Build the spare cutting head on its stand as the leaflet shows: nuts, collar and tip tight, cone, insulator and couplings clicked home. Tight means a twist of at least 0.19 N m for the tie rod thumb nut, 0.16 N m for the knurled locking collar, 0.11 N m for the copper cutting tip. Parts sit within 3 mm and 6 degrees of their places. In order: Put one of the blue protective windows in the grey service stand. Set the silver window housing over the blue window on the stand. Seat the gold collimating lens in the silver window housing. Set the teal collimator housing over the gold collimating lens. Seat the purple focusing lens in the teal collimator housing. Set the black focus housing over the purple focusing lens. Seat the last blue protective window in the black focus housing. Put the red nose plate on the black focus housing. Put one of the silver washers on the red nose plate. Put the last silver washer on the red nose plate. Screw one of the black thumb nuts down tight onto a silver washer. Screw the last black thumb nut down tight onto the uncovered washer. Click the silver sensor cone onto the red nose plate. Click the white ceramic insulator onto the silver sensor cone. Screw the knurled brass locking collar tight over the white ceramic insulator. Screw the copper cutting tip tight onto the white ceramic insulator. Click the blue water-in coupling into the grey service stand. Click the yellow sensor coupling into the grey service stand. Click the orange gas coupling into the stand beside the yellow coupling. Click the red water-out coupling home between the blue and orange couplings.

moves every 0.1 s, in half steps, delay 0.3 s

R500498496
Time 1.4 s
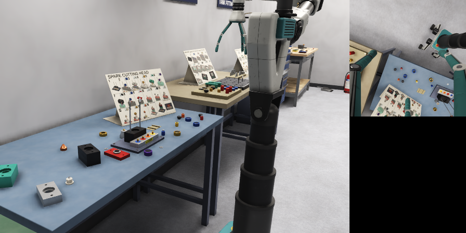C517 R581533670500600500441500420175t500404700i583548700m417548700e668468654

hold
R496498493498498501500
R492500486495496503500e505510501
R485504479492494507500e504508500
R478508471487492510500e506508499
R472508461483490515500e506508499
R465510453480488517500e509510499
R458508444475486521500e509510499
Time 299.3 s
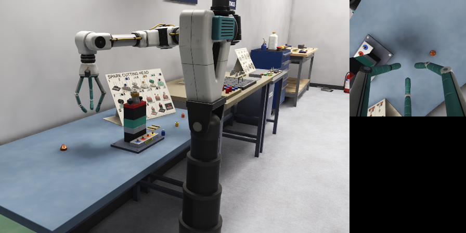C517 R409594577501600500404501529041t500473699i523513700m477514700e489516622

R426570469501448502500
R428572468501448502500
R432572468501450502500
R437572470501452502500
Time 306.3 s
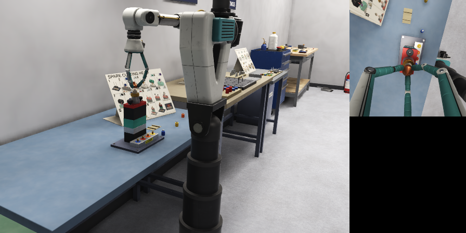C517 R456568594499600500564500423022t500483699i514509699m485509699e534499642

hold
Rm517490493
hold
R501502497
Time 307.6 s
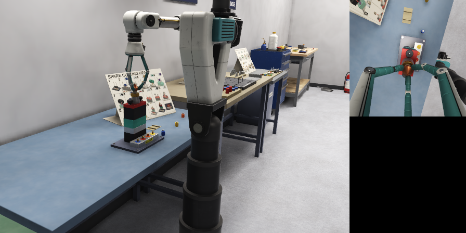C517 R456571594500600500565500424022t500482699i515508699m485509699e534500642

R501500497500622500500t500519494m525483489e504498500
R501500497500636500500
R501500497500642500500i474486489
R501502497500642500500
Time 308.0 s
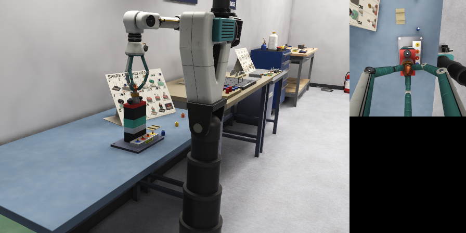C517 R456571594499600500542500409021t500483698i515508699m486509699e535501642

R499500498499642498500
R499500498499642498500
R499500498500644500500
R501500497500644500500
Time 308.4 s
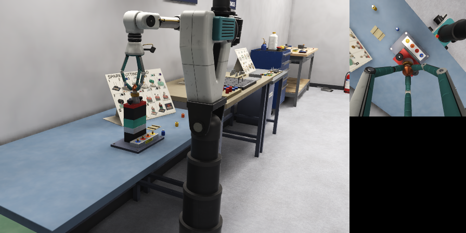C517 R456571594500600500457500410021t500483698i515508699m486509699e534500642

R501500497501644502500
R501500497498644501500
R501500497500644500500
R499500498500644500500
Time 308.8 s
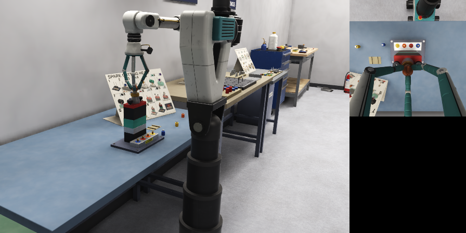C517 R456571594500600500409500458021t500483699i515508699m486509699e534501642

R499500498500642500500i473486488
R501500497500642500500
R501500497501642502500
R502500499501644502500
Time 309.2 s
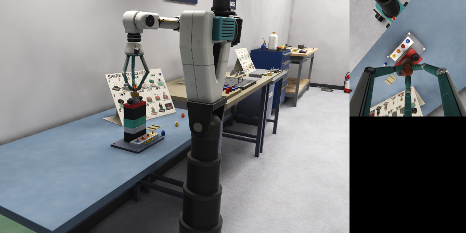C517 R456571594500600500407500536021t500483699i515508699m486509699e534502642

R502500499501644502500
R502500499500644500500
R501500497500644500500
R501502497500636500500t500514496i479490492m519487492
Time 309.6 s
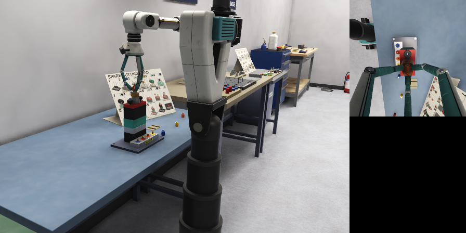C517 R456571594500600500460500592021t500483699i514508699m486509699e534502642

R501502497500600500500t500505499i493497498m507496498
R501500497500550500500t500499500i501500500m500501500
R501500497500478500500t500499500i501500500m499501500
R501500497500420500500t500498500i501501500m498500500
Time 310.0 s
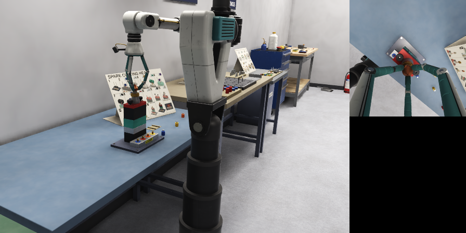C517 R456571594500600500541500591022t500482699i515508699m485509699e534503642

R501500497500380500500t500498500i502501500m498500500
R501498497500364500500t500495500i506503500m496502500
R501496497500358500500t500495500m496502500
R501496497500356500500
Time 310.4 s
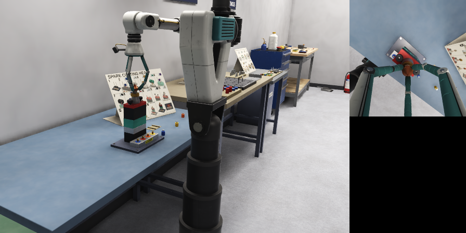C517 R456571594500600500524500597027t500480699i516509700m483510699e534504642

R500496496500356500500i501501500m498501500
R500496496501356502500
R500498496501354502500
R501498497502354499500
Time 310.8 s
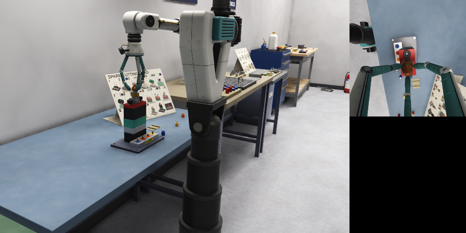C517 R456571594500600500448500586037t500475699i522512700m479512699e534505642

R501498497502356499500
R501496497502356499500
R500498496500356500500
R501498497500354500500
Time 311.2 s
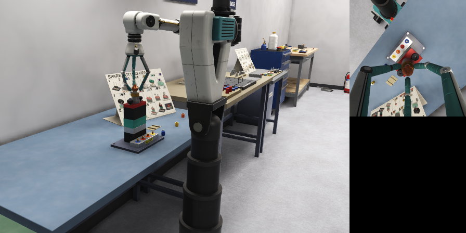C517 R456571594500600500402500521038t500475699i522512700m478513699e534506642

R501498497500354500500e510440502
R501496497502356499500
R501494497502356499500
R502498495500356500500e507486501
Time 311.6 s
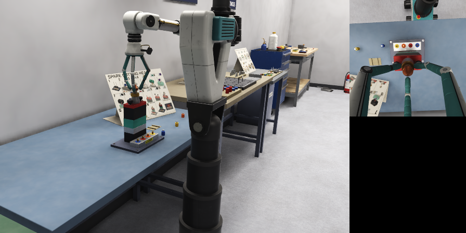C517 R456571594500600500417500444038t500475699i522512700m478513699e534508642

R501498497500356500500
R501498497500356500500
R501496497500356500500
R501496497500354500500e504502500
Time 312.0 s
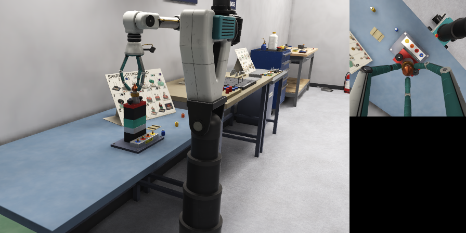C517 R456571594500600500483500402038t500475699i522512700m478513699e534500642

R501498497500354500500
R500498496500356500500t500502500i497499500m502499500
R500496496501356502500t500504500i496498500m504498500
R500496496501362502500i496497500e510502502
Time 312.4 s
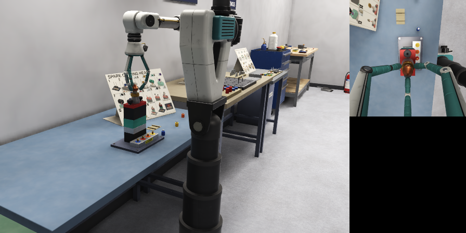C517 R456571594500600500559500419038t500475699i522512700m478513699e534501642

R501498497500400500500t500504500i496497500m504498500
R501498497502444499500t500504500i496497500m504498500
Ri495498500m504498500
Rt500504501i499500500m504497500
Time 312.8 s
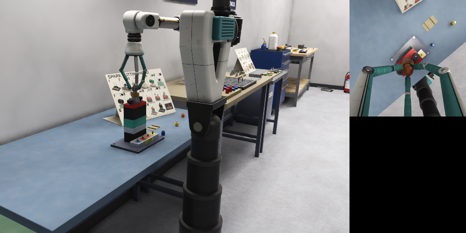C517 R456571594500600500599500484030t500478699i518510700m482511699e534501642

R501498497500498500500t500506498i491495496m509495497
Rt500513495i481488492m518489492
Rt500516493i477486490m522487490
hold
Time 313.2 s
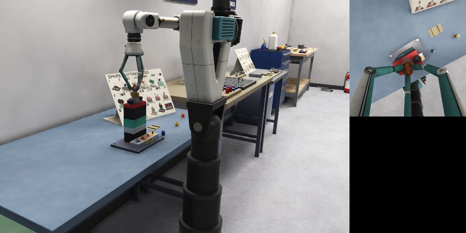C517 R456571594500600500600500500025t500481700i516510700m484510700e534501642

R501496497501524502500t500516495m522488491
R501496497501566502500m522487491
R501496497500606500500t500517494i477486490m523487490
R501498497500630500500i476486490m523486490e504498500
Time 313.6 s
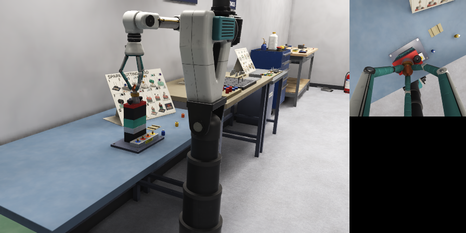C517 R456571594500600500600500500022t500482698i515508699m485509699e534501642

R499498498500640500500
R501496497500644500500t500518494i475486489m524485489
R501496497500646500500i475485489e505496502
R501498497500646500500
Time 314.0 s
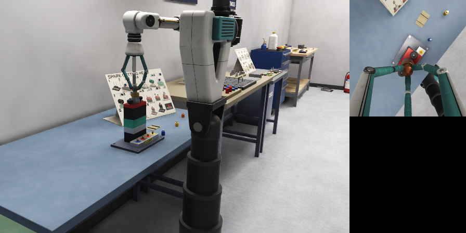C517 R456571594500600500585500447022t500483698i515508699m485509699e534501642

R501498497500644500500
R501496497501644502500e506496499
R501496497500644500500
R501496497500646500500
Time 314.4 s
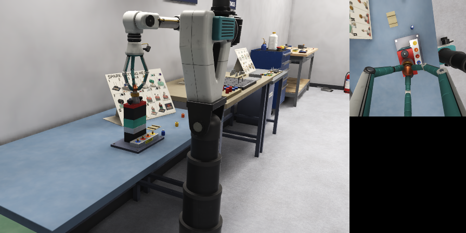C517 R456571594500600500520500402021t500483698i515508699m485509699e534500642

R501498497500646500500e506496499
R501498497500646500500
R501496497500644500500
R501496497500644500500e504498500
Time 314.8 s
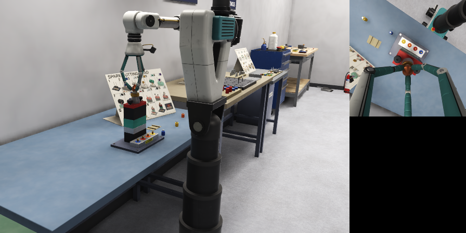C517 R456571594500600500444500417021t500483698i515508699m486509699e534500642

R501498497500644500500
R501498497500646500500e506492499
R501498497500646500500
R501496497500646500500
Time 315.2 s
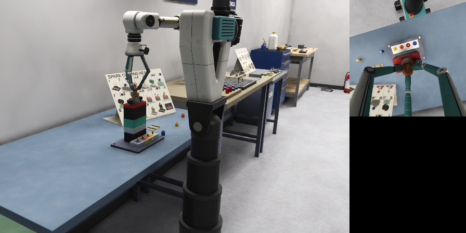C517 R456571594500600500401500484021t500483698i515508699m486509699e534499642

R501496497500644500500
R501496497500644500500
R501498497500644500500e504498500
R501498497500644500500
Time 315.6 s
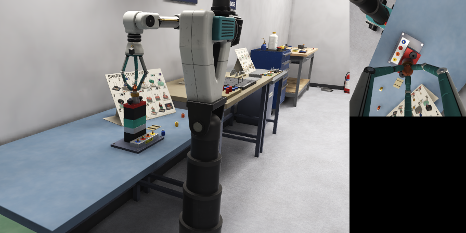C517 R456571594500600500420500560021t500483698i515508699m486509699e534498642

R501496497500646500500
R501498497500646500500e506492499
R501496497500622500500t500509497i487493495m512492495
R501496497500578500500t500499500i500500501m501500500
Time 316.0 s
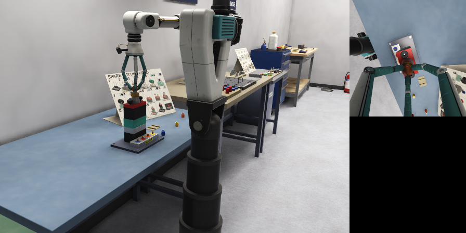C517 R456571594500600500488500599021t500482698i515508699m486509699e534498642

R501496497500514500500i501500500m499500500
R500496496500446500500t500499500i501501500m499501500
R500498496500398500500t500499500i501501500m499501500
R500498496502370499500t500498500i502501500m498501500
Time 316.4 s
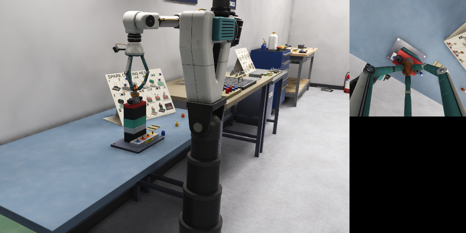C517 R456571594500600500547500588024t500481698i516508700m485510699e535497642

R501498497502360499500t500496500i504501500m497502500e505506502
R501498497500356500500t500497500i503501500
R501498497500356500500i503502500m497502500
R501500497500356500500t500499501i502502500e509502501
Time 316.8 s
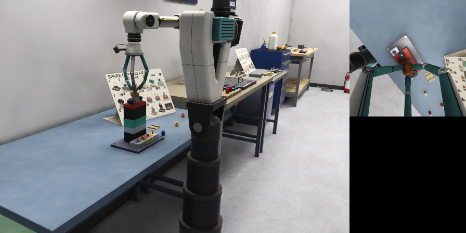C517 R456571594500600500496500600029t500479698i518510700m483511699e534498642

R501498497500356500500t500499501m498501500
R500498496500356500500t500499501
R500496496500356500500t500499500m499500500
R500498496500354500500e504504500
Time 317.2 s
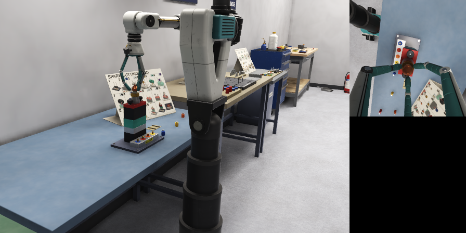C517 R456571594500600500425500566036t500476699i522512700m479513699e534499642

R501498497500354500500
R501498497502356499500
R501498497502356499500e506500499
R501498497502356499500
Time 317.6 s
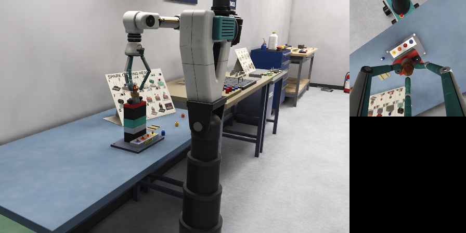C517 R456571594500600500400500492038t500475699i522512700m478513699e534499642

R500498496500354500500
R500496496500354500500
R501496497500356500500e507506501
R501498497500356500500
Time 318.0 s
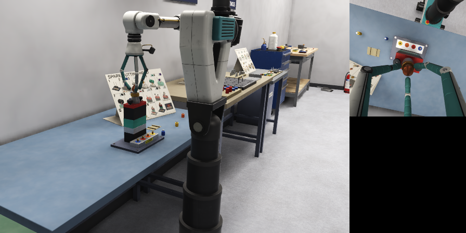C517 R456571594500600500437500422038t500475699i522512700m478513699e534499642

R501498497500356500500
R501498497500356500500e508502503
R501498497501356502500
R501498497501356502500
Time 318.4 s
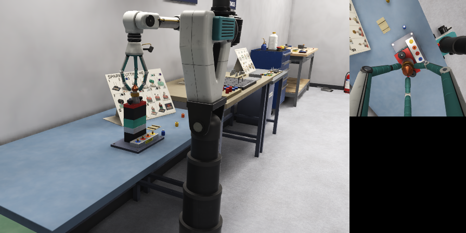C517 R456571594500600500512500401038t500475699i522512700m478513699e534500642

R500498496503354501500t500504500i495498500m504498500e502502499
R500498496502354499500
R500498496502378499500t500504500i495498500m504498500
R501496497500422500500t500504500i495497500m504497500
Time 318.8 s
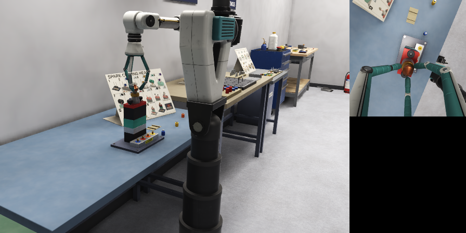C517 R456571594500600500580500440038t500475699i522512700m478513699e535501642

Rt500504500i496497500
R501498497t500504500i500499500m504497500
Rt500503499i495496498m505498498
Rt500511496i485491494m515492494
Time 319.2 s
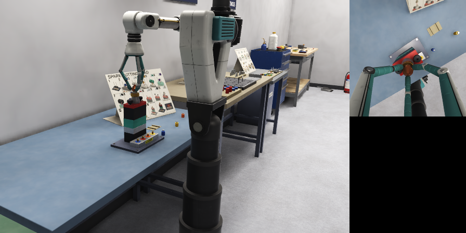C517 R456571594500600500600500497026t500480699i516510700m483510699e534501642

Rt500517493i476486489m523488490
Rt500513495i481489492m518490493
R501496497500508500500t500513496i481489492m518489493
R501496497500544500500i481489493
R501496497500588500500t500514496i480489492m519488493e507496501
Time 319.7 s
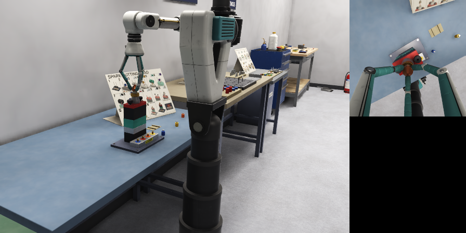C517 R456571594500600500600500501022t500483698i515509699m485510699e534501642

R500496496500622500500i479490492m519487492
R500496496500636500500
R500496496500642500500i478491492m519486492e505496502
R500496496500644500500t500516494i476489490m522485490
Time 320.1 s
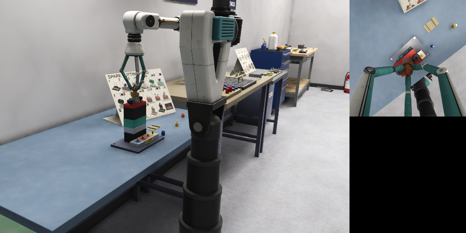C517 R456571594500600500596500473022t500482698i515508699m485510699e534501642

R500496496500646500500m522484490
R498498496500646500500t500518494i475488490m523484490
R499496498500644500500i474487489m524484489e504496500
R499496498500644500500m525485489
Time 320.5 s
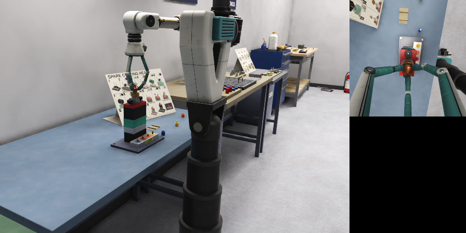C517 R457571594500600500549500413022t500483698i514508699m485509699e534500642

R499496498500644500500i475485489m526486489
R499496498500646500500e504496500
R499496498500646500500
R499496498500646500500
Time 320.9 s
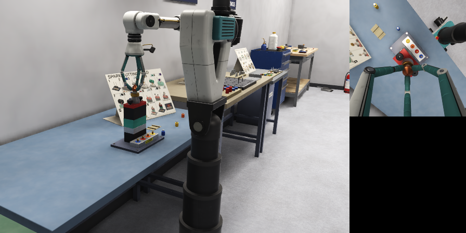C517 R457571594500600500471500404022t500483698i514510699m484508699e534500642

R501496497500644500500
R501496497500644500500
R501498497500644500500
R501498497500646500500
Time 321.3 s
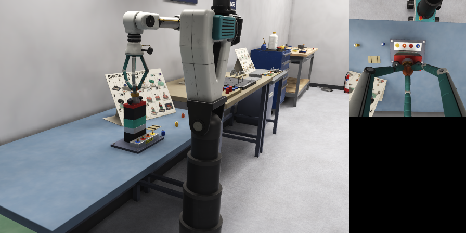C517 R456571594500600500411500455022t500483698i514509699m485509699e534500642

R501496497500646500500
R501496497500646500500
R501496497500644500500
R501496497500644500500
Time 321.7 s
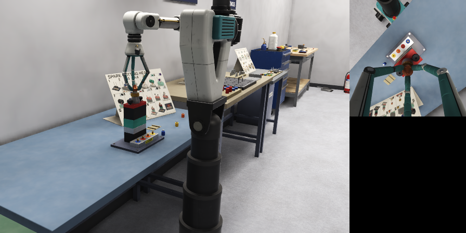C517 R456571594500600500406500534022t500483698i514509699m485509699e534500642

R501496497500644500500
R501496497500646500500
R501496497500646500500
R501496497500638500500t500514496i480489492m519489492
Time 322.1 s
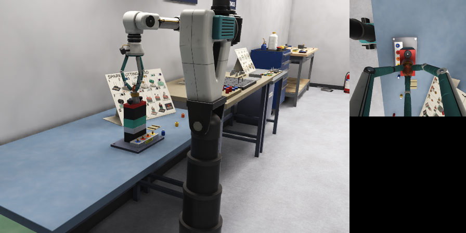C517 R456571594500600500459500591022t500483698i514509699m485509699e534501642

R501496497500600500500t500505499i493496498m507496498
R501496497500550500500t500499500i501500500m500501500
R501496497500480500500t500499500i501501500m499501500
R501498497500420500500t500499500i501501500m499501500
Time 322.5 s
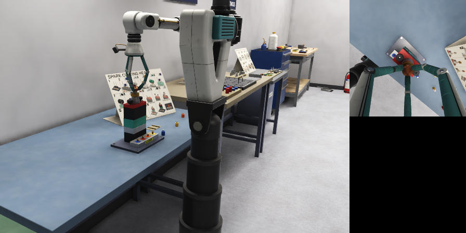C517 R456571594500600500535500594022t500482698i514509699m485509699e534502642

R501498497500380500500t500498500i501501500m498501500
R501498497500364500500t500496500i503502500m497502500
R501498497502358499500
R500498496500356500500i504502500m497501500
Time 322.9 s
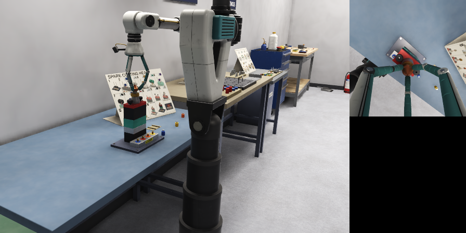C517 R456571594500600500524500597026t500480699i516510699m483510699e534502642

R500498496500356500500t500499500i503501500m498501500
R500498496500356500500t500499501i503501500
R501498497500356500500t500499501
R501498497500354500500t500499501
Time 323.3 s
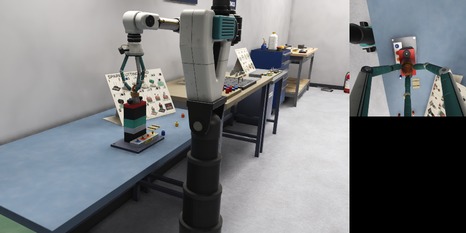C517 R456571594500600500440500580035t500476699i520512700m479512699e534504642

R501498497500354500500t500499500
R501498497500354500500
R501498497500356500500
R500496496501356502500
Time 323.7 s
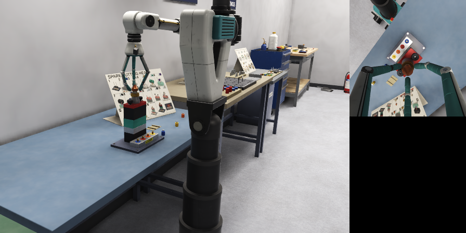C517 R456571594500600500402500522038t500475700i522513700m478512699e534505642

R500498496501356502500
R502498495502356499500
R501498497502356499500e508444503
R501496497502356499500
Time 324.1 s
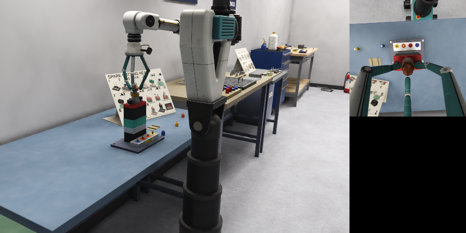C517 R456571594500600500417500445038t500474700i522513700m478512699e534507642

R501496497500356500500
R503498497500356500500
R501498497500354500500e508498503
R501498497500354500500
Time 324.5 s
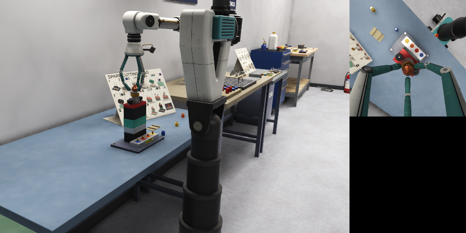C517 R456571594500600500482500402038t500474700i522513700m478512699e534502642

R501498497500356500500
R501498497500356500500t500503500i498498500m502499500
R501498497500356500500t500505500i496497500m504498500e504502500
R501498497501362502500t500505500i496497500
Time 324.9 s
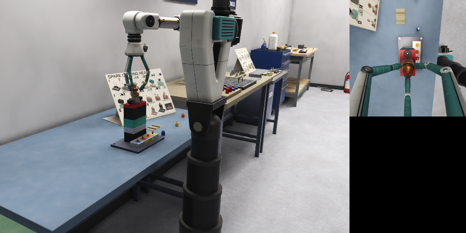C517 R456571594500600500559500419038t500474700i522513700m478512699e534500642

R500498496501400502500t500505500i495498500m504498500
Rt500505500i495498500m504498500
R501498497500476500500t500505500i495498500m504498500
Rt500502499i498499499m502499499
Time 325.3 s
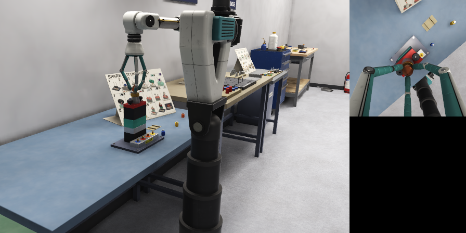C517 R456571594500600500599500484029t500480699i518510700m482511699e534501642

Rt500509497i489493496m511494496
Rt500516493i480487491m521488491
Rt500521492i475484489m527485489
hold
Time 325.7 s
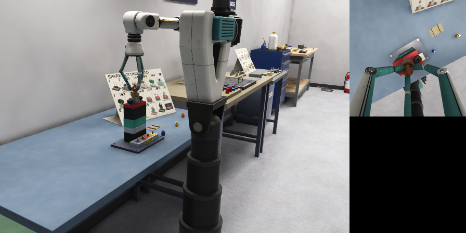C517 R456571594500600500600500500024t500482699i515509699m484509699e534501642

R500496496500524500500i476486489m525485489
R502496495500566500500m525484489
R500496496500606500500t500513496i483492494m517488493e504496500
R500496496500630500500i482493494m516487493
R500496496500638500500i482494494m516486493
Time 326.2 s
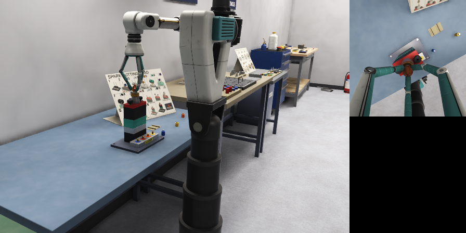C517 R456572594500600500600500494022t500483698i515507699m485510699e534501642

R500496496500642500500
R500496496500642500500t500515495i478492492m519486492e505496502
R500496496500644500500t500517494i476490490m523486490
R500496496500644500500t500519494i474488489m525485489
